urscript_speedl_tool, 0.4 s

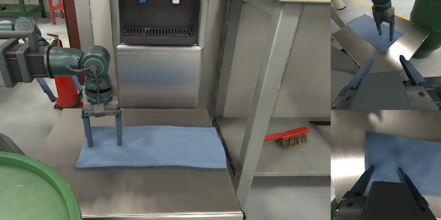R -157 463 581, 0 100 0, 99 0 11, 70. L -294 378 711, 57 64 -51, -67 0 -74, 80. Camera 909, 2 52 85, 100 -3 0

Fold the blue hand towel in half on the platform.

speedl(in_tool([0.000, 0.000, -0.048, 0.00, 0.00, 0.00]), a=5) # right
rq_move(33) # right
speedl(in_tool([0.040, 0.002, -0.033, 0.00, 0.00, 0.00]), a=5) # left
rq_move(0) # left
